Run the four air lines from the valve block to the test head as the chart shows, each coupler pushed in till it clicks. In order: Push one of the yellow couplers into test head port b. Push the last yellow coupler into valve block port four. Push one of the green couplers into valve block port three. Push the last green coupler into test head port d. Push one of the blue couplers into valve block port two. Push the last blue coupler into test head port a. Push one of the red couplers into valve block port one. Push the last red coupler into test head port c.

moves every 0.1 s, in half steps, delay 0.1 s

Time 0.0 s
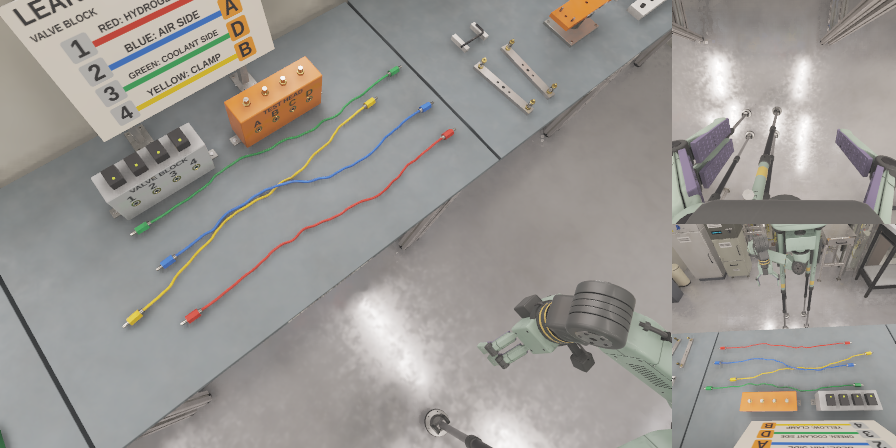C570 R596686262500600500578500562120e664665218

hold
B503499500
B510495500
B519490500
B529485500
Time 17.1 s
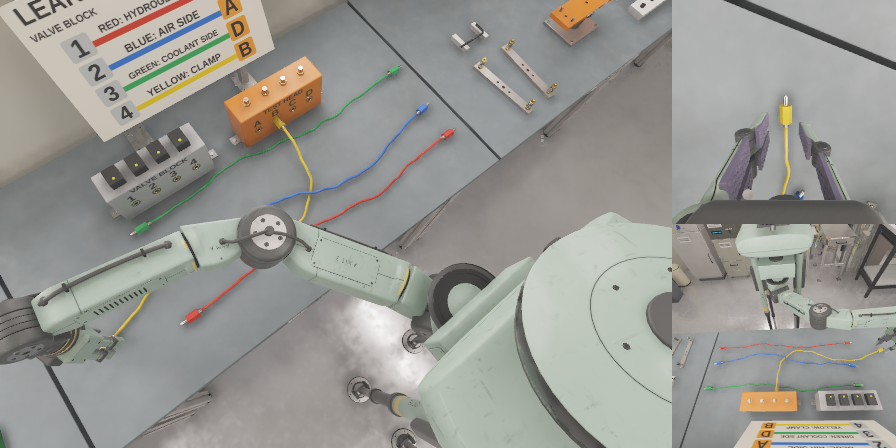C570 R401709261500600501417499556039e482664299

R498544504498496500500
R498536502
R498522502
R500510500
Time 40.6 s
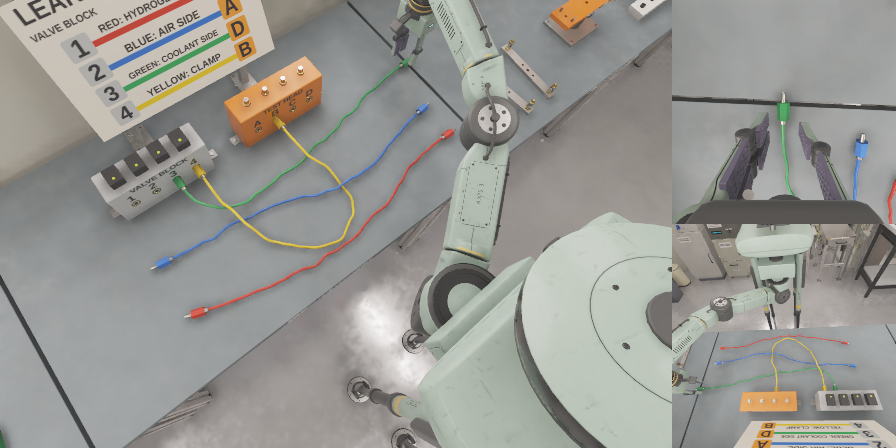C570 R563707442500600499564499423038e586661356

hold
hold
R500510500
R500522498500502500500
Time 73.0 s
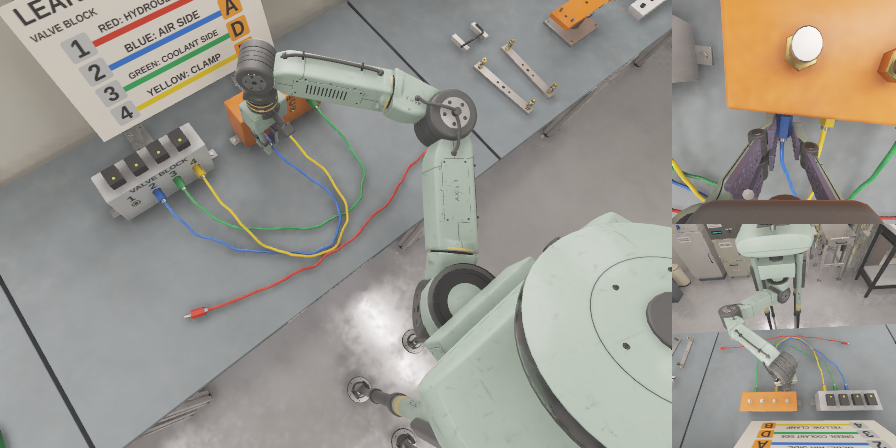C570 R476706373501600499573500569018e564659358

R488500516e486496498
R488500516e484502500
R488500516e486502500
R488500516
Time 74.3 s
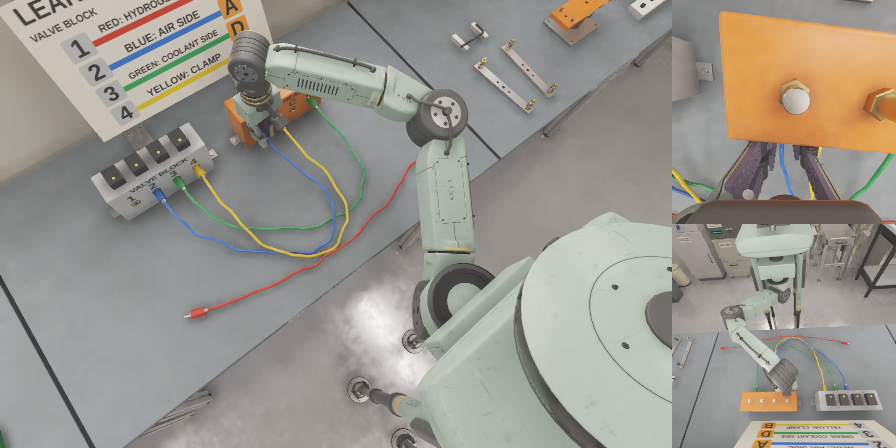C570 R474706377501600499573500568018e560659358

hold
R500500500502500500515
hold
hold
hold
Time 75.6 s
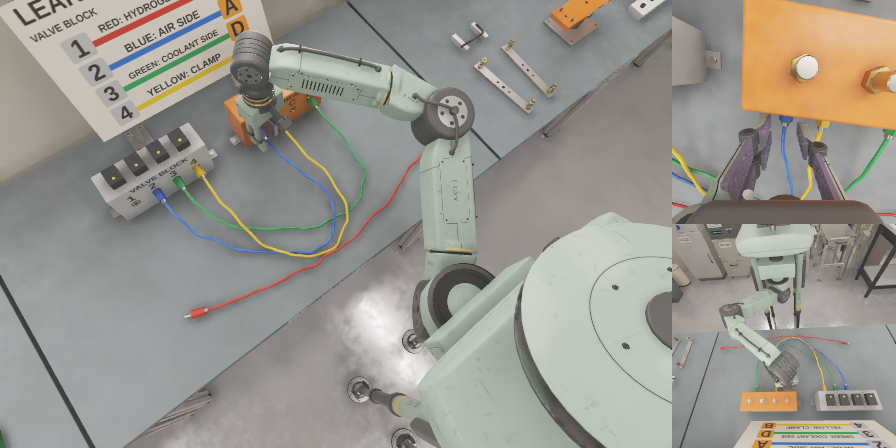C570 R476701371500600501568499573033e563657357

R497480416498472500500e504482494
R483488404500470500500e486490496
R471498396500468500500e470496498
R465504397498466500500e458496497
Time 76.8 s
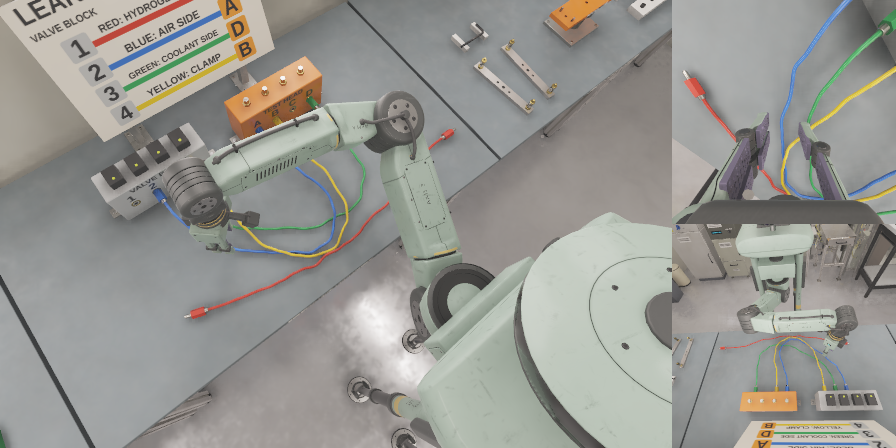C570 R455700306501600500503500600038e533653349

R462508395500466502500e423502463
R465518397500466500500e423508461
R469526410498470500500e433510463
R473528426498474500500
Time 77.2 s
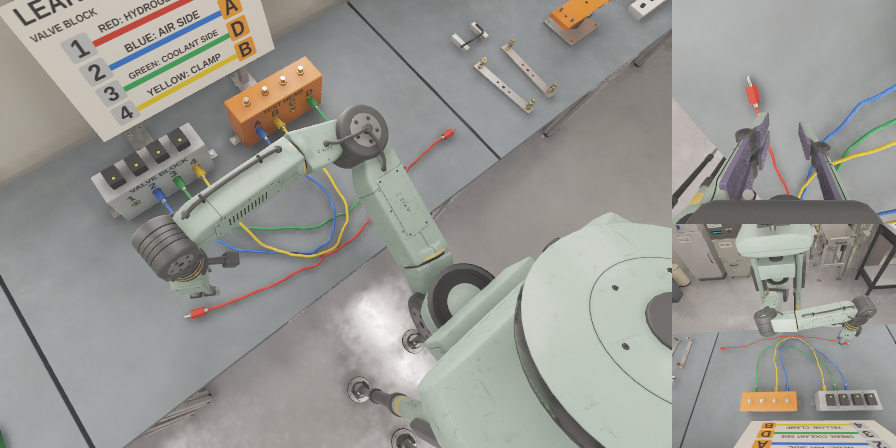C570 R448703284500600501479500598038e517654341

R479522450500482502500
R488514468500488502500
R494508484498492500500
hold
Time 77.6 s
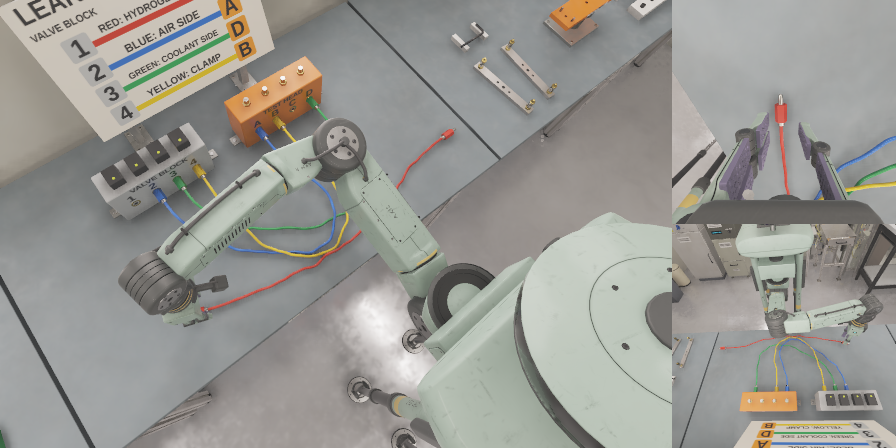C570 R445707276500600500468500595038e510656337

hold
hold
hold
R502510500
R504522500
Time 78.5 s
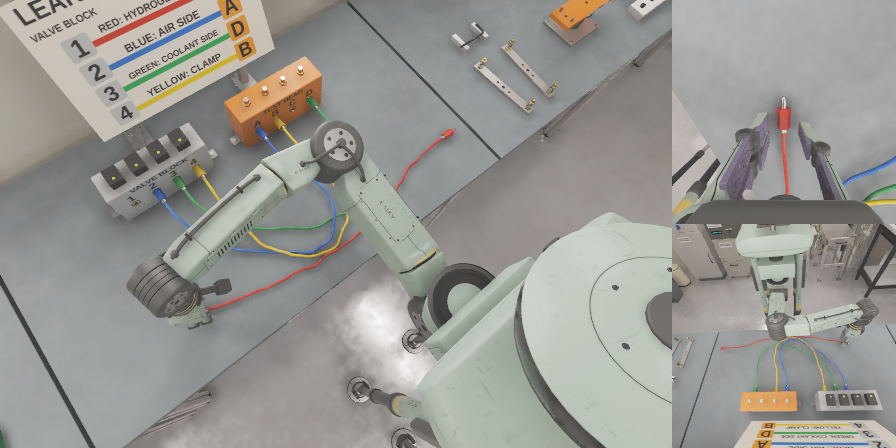C570 R446715276500600500468500595038e510661339

R500510500500500500500
hold
hold
R500500500500500500462
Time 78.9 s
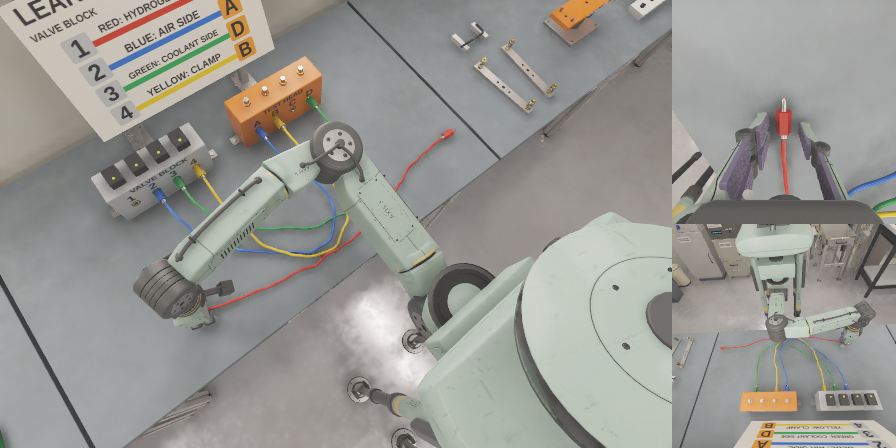C570 R446717276500600500468500595038e510661339

hold
hold
hold
hold
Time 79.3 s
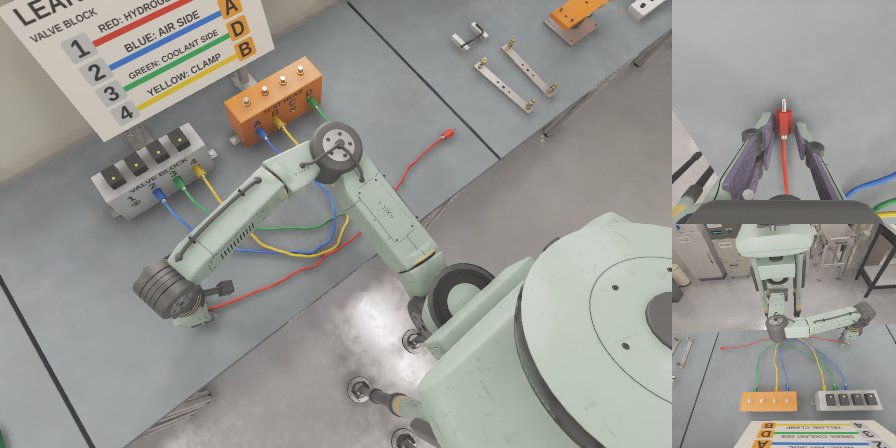C570 R446717276500600500468500595019e510661339

hold
hold
hold
R500498500
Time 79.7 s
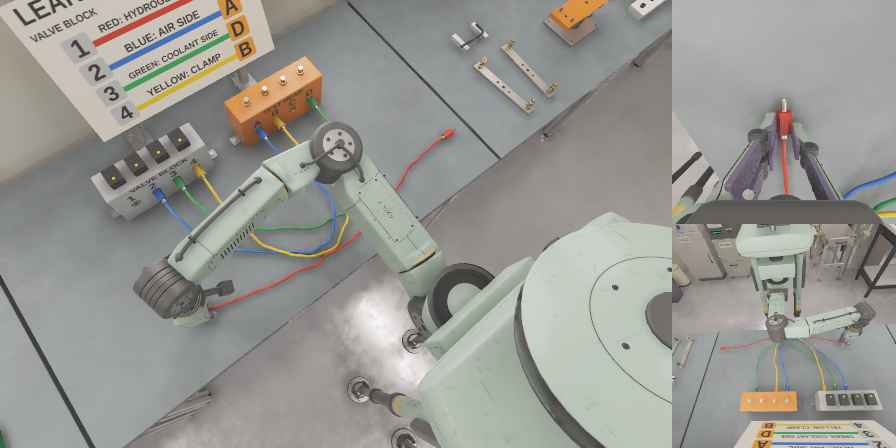C570 R446717276500600500468500595017e510661339

R498488500e502488498
R496476504500502500500e504480496
R486462516500512500500
R476452532500520500500
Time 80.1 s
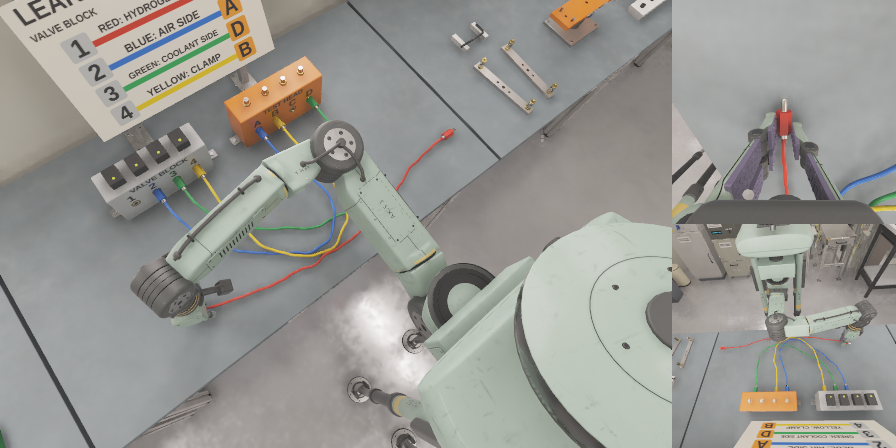C570 R445713277500600500470500595017e511658339

R469446544500528500500
R467448550500534500500
R473462542502528500500
R480478526502516500500e502484494
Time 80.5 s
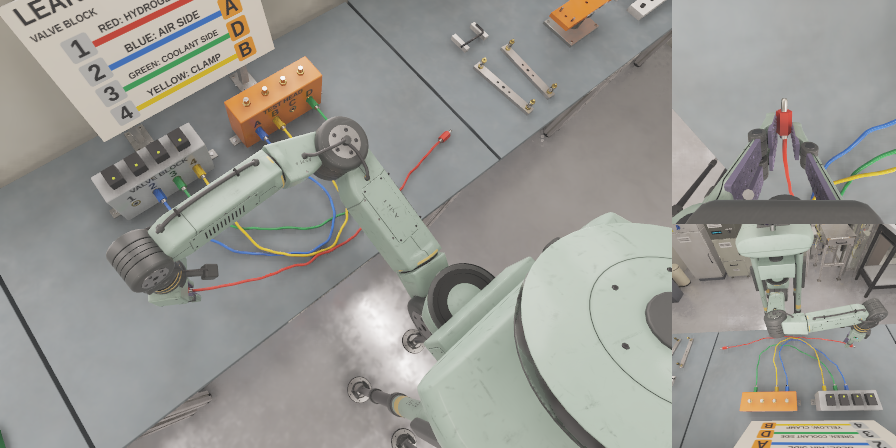C570 R439702287500600500491500600017e512654338

R490490512500508500500
hold
R500500500
hold
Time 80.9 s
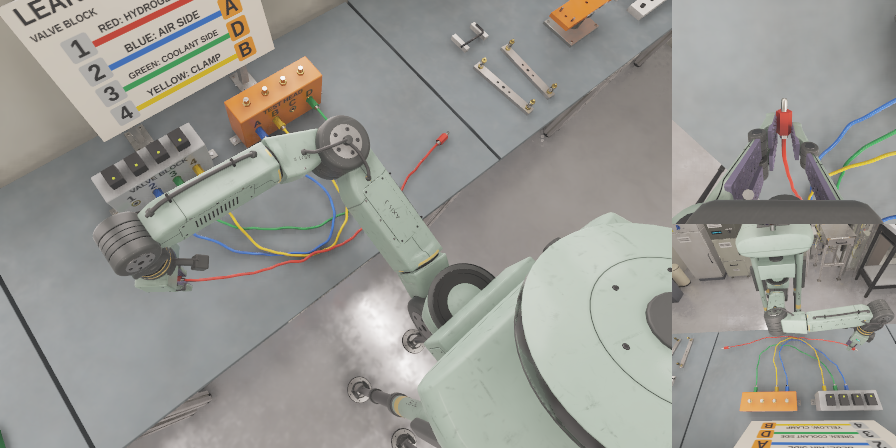C570 R437700289500600500496500600017e512653337

R500500500
R496500506502504500500
R492500514500510500500
R484498524500518500500
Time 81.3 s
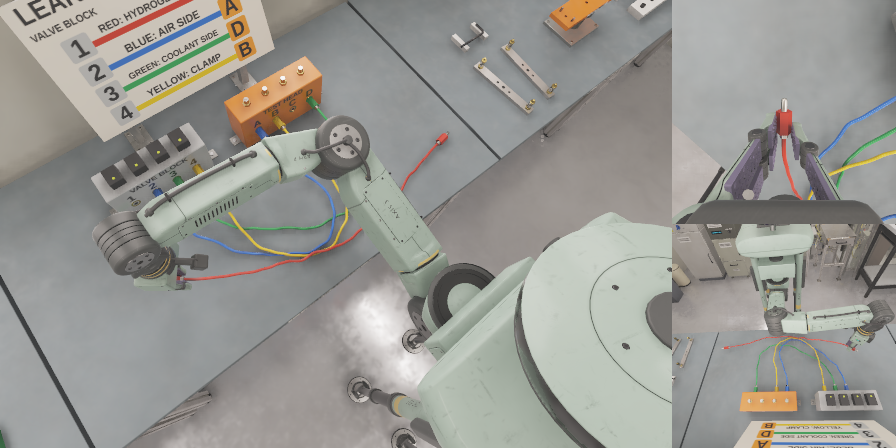C570 R436700290500600500499500600017e512653337

R479498536500524500500
R471496546500532500500
R467496552500536502500e498494496
R465498557502540502500e494492492
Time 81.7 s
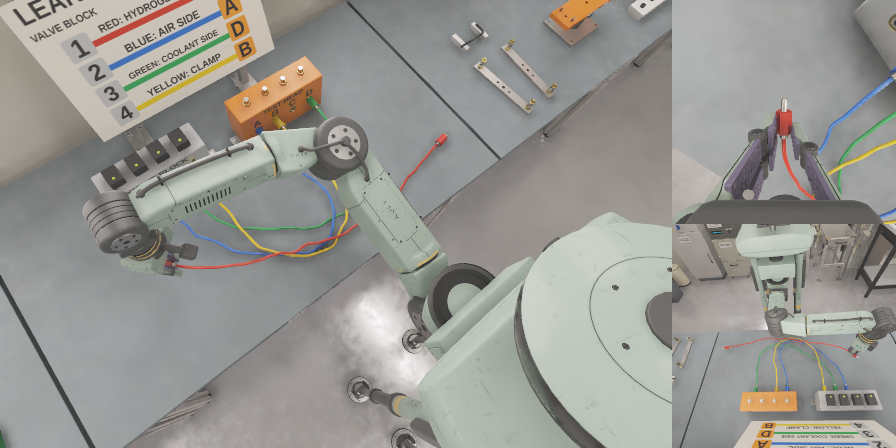C570 R430700300500600500522500598017e511653337

R465498557502540502500e492498492
R465500555500540500500e486502490
R463500551500540500500e484502486
R465502547502540500500e482504484
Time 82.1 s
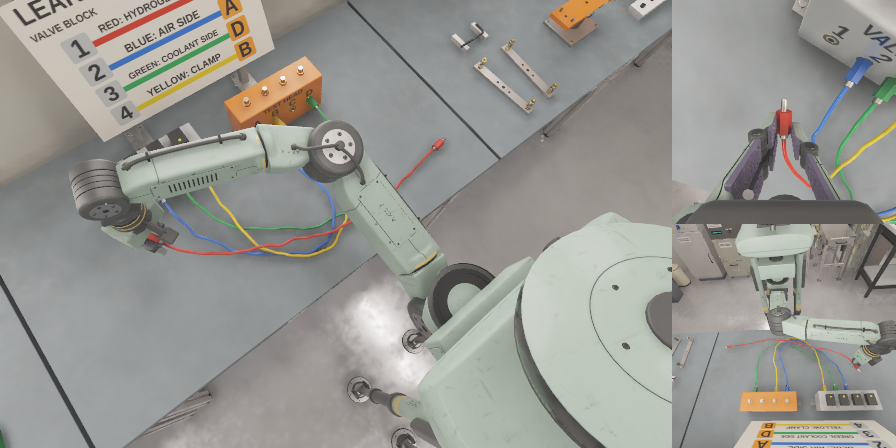C570 R423699310501600500547500588017e509653335

R469506542502538502500e484508488
R474514534502538502500e490508492
R480522526500536502500e490506494
R484524518500530500500e492510496
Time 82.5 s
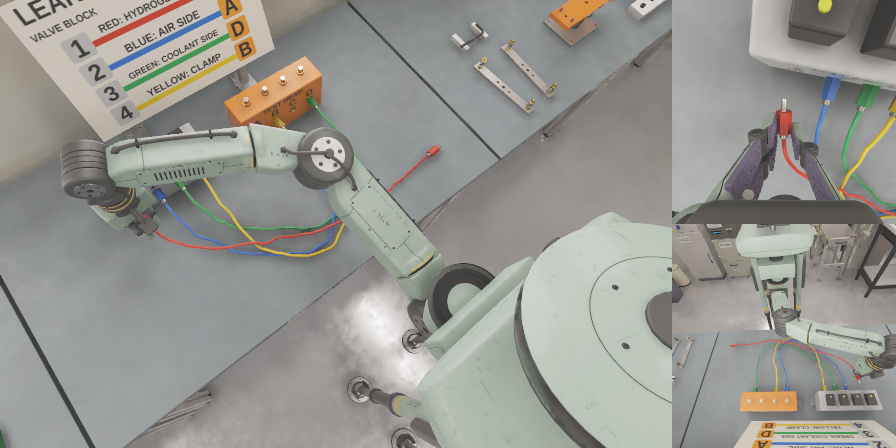C570 R417702319500600500572500569017e505655332

R490520512500520500500
R494514508500512500500
R498508506
R500504502500502500500
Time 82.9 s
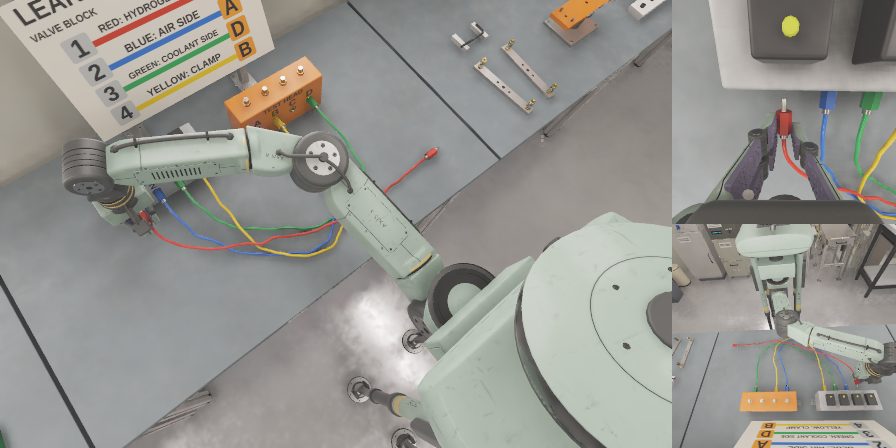C570 R415706321500600500579500561017e504657332

hold
hold
hold
R494500508
R490502516500498500500
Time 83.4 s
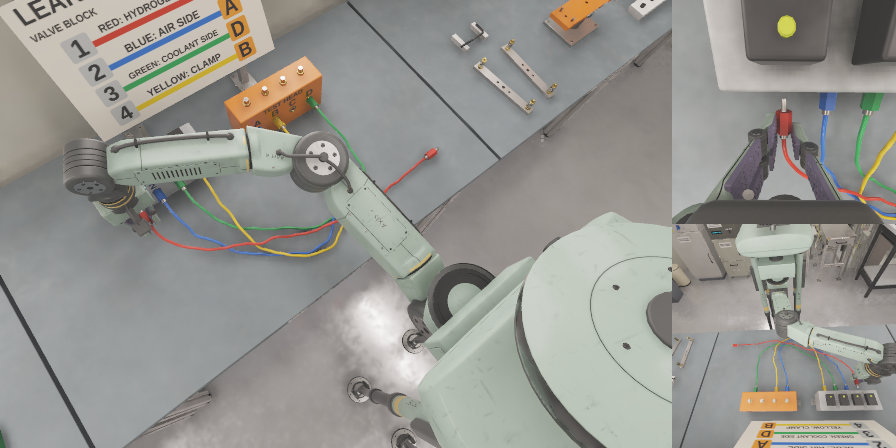C570 R415706322500600500579500561017e504657332

R488504518
R488502516
R486500516502500502500
R486500516
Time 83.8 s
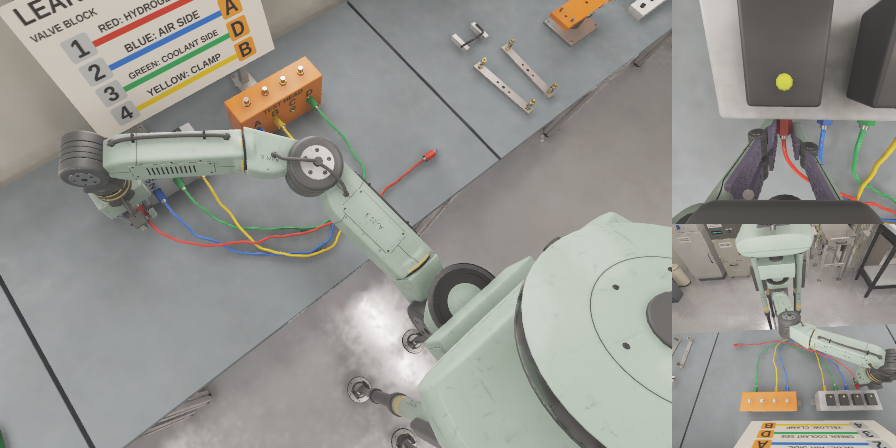C570 R412706325500600500579500562017e501658330

R486500518
R488500516
R488500516
R490502516
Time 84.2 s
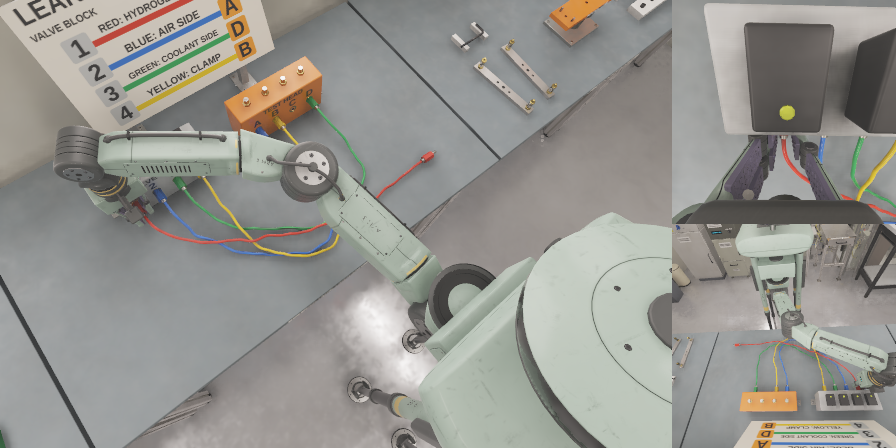C570 R411706327501600500579500562017e500659328

hold
hold
R496502506
R500502504
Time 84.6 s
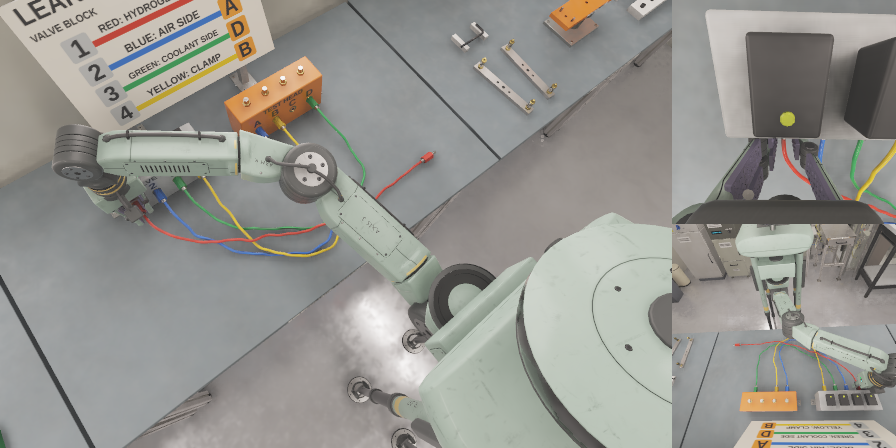C570 R411706327501600500579500562017e499659328

R500502502
hold
hold
R500502504500502500516
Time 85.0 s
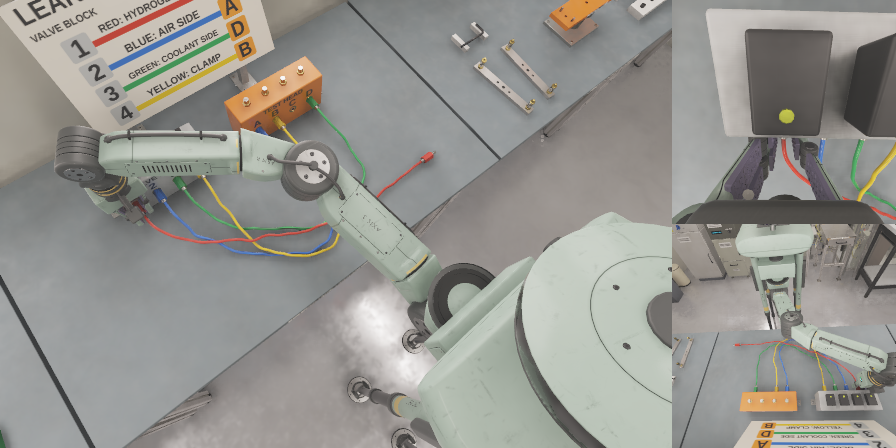C570 R411706327500600500579500562017e500659329

hold
R500500502
hold
hold
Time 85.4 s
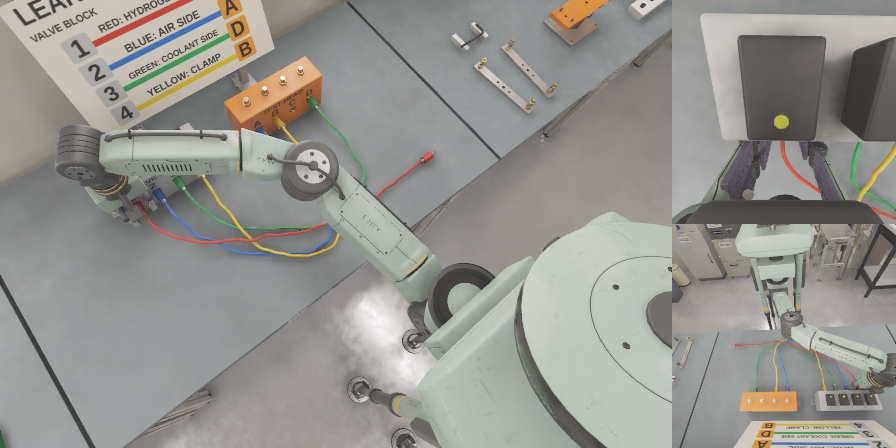C570 R411706328500600500579500561033e500659329

hold
R502496498
R504490496
R512478490500504500500e510480502
R524468482500508500500
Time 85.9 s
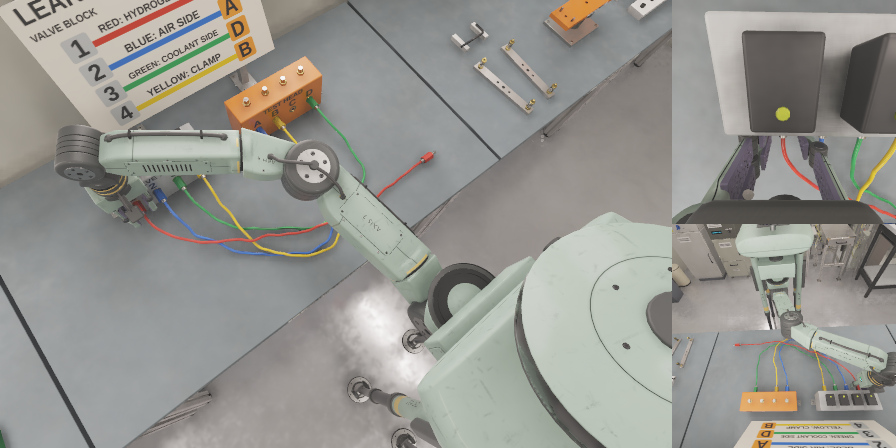C570 R411705327500600500579500561033e501657329

R544464481500514500505
R564470487500522500500
R584482501500526498500
R598492517498528498500e593472557
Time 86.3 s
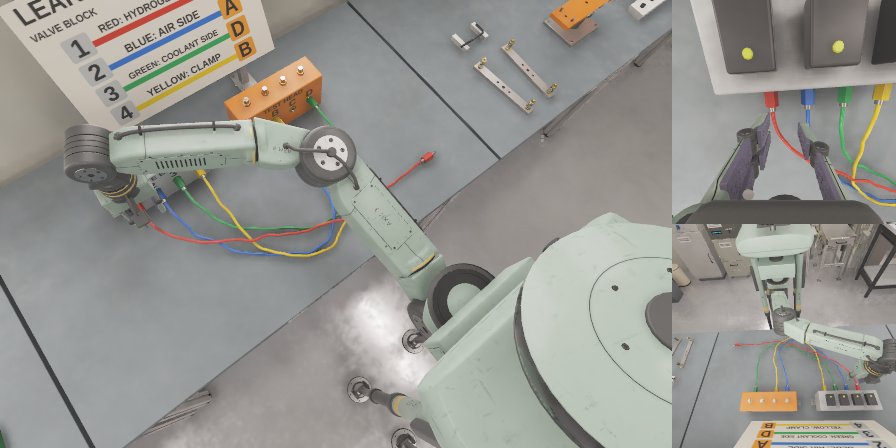C570 R422698324499600501586500550038e513651337

R606502528498530498500e603482559
R606506530498530498500e599506557
R608506532498530498500e601514553
R609504534498530498500e605502540
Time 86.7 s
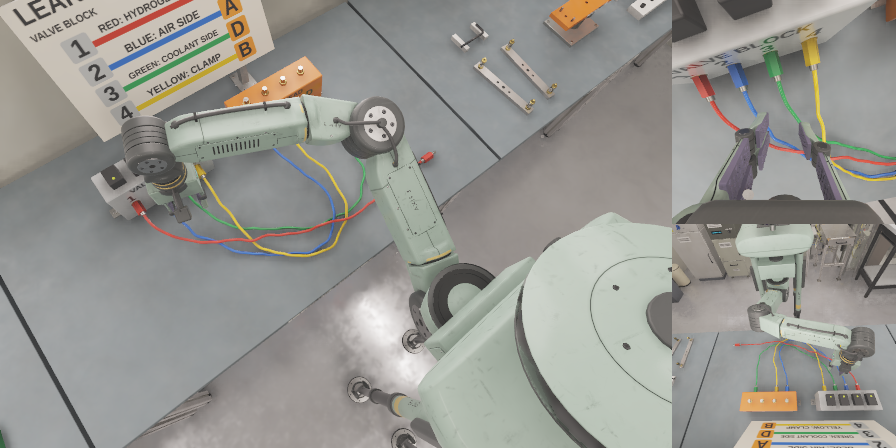C570 R444699329499600501595500531038e535650349

R613502538498530498500e612494530
R613498540498530498500e616492520
R613498540500530498500e616494512
R613498536500530498500e614496504
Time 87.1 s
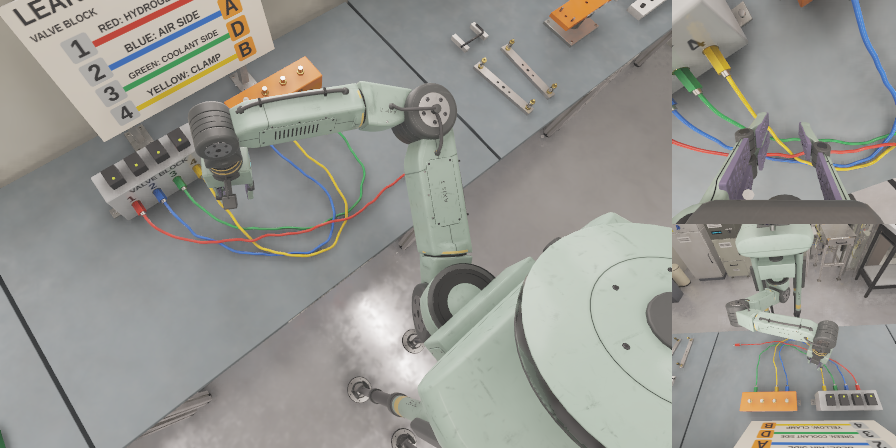C570 R468699337499600501600501509038e560649354

R613500534498530498500e614498496
R610502532498530498500e612500488
R609502534500530498500e610502482
R611502540500530498500e610506476
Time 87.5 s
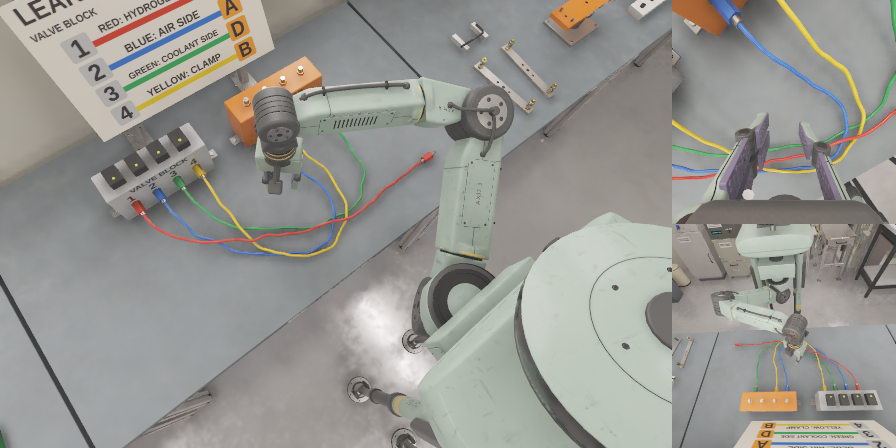C570 R489699343499600500599501490038e579648353

R611502544498530498500e608510468
R611500540498530498500e603510461
R611498536500528498500e599510455
R609500534500528498500e593512451
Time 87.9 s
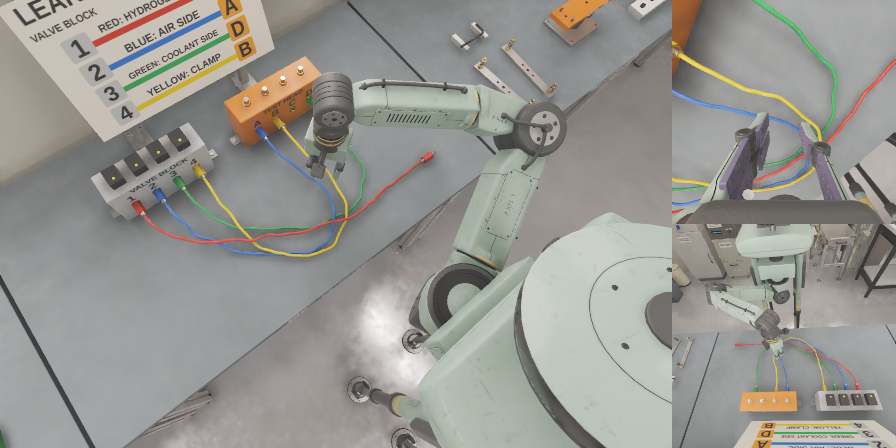C570 R516699353500600500594500465038e608651343

R604504532500530498500e585514449
R604504530500530498500e579514445
R604502530500530498500e575508437
R604504532500530500500e567500431
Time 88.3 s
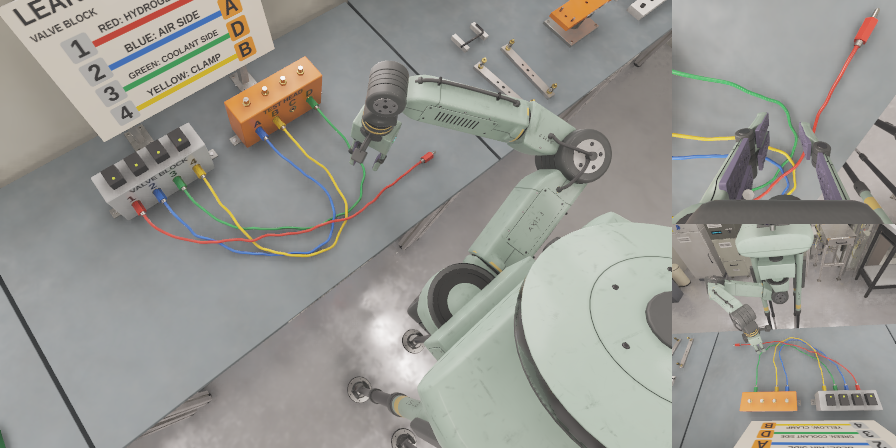C570 R539700360500600500584500446038e626654331

R602510533500528500500e557504435
R604516530500528498500e555512437
R592522525500526498500e543516447
R578524523500524498500
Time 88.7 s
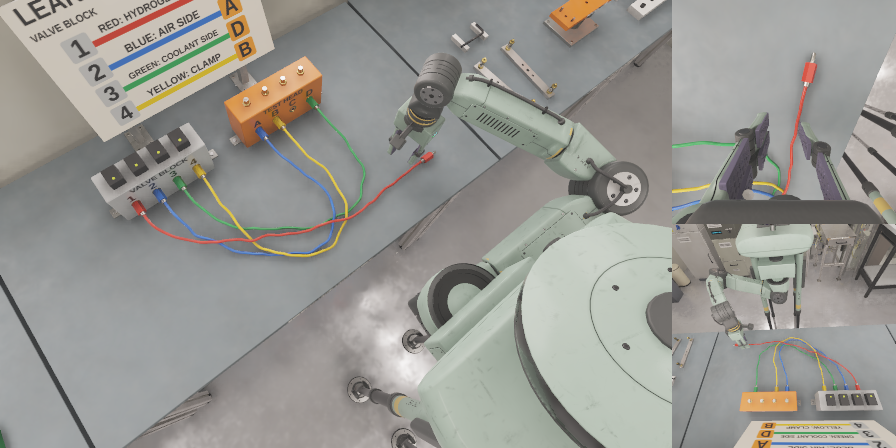C570 R561702366500600500570500429038e638656317

R556522519500520500500
R534516514500512500500
R520512508500506498500
hold
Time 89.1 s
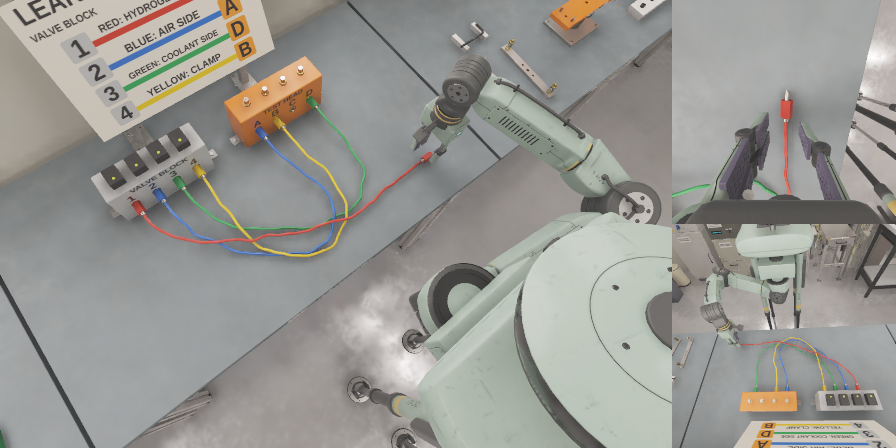C570 R572706370500600500561500421038e641659313

hold
hold
R500510498
R498522498500502500500
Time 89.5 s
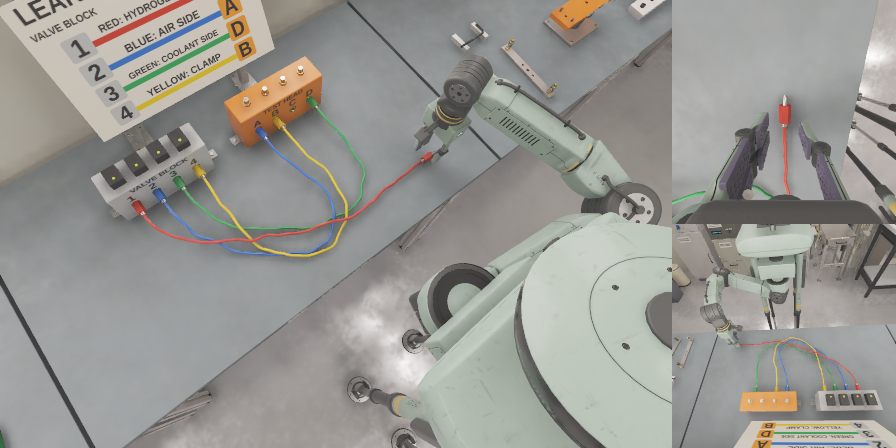C570 R572707370500600500561500420038e641660313

R498536498
R498542498
R498534500
R498524498e502508500
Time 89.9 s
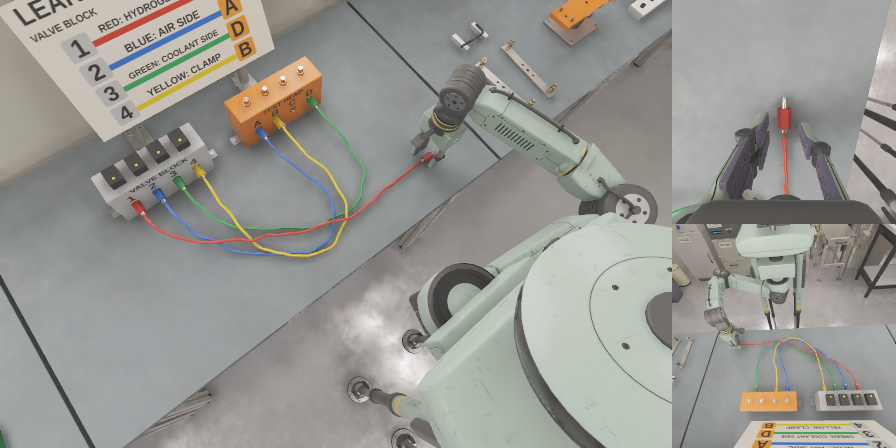C570 R572715369500600500560500420038e642664314

Re502498496
hold
hold
R500500502500500500462
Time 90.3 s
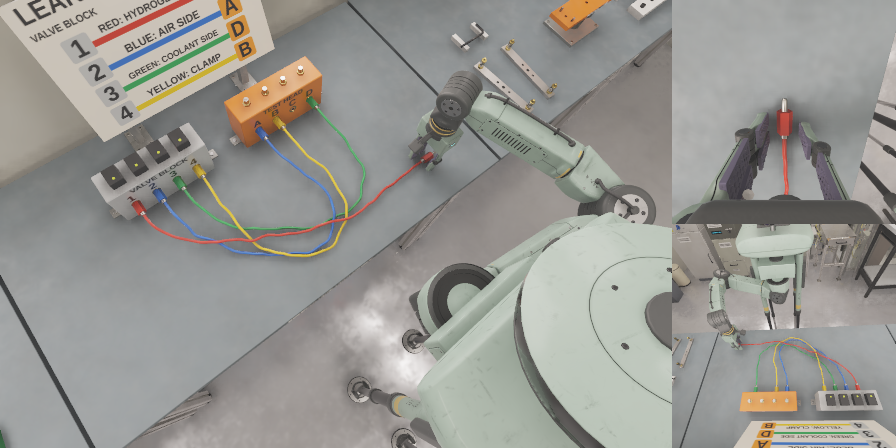C570 R572717369500600500560500420038e642663313

hold
hold
hold
hold
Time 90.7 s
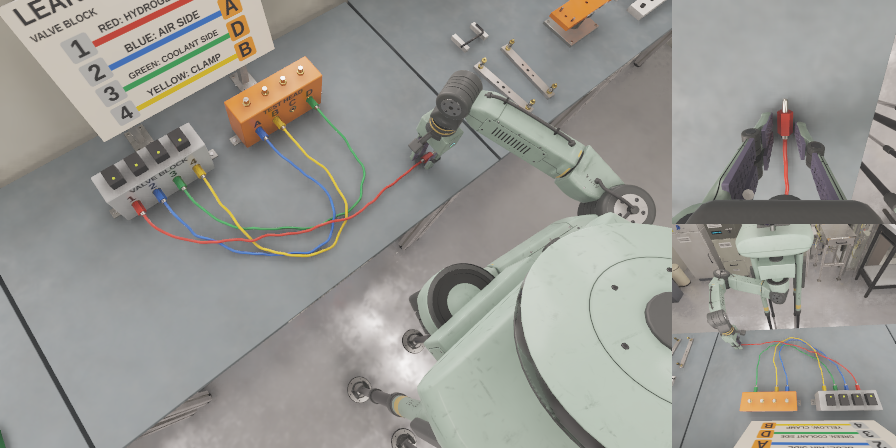C570 R572717369500600500560500420020e642663313

hold
hold
hold
R500498500
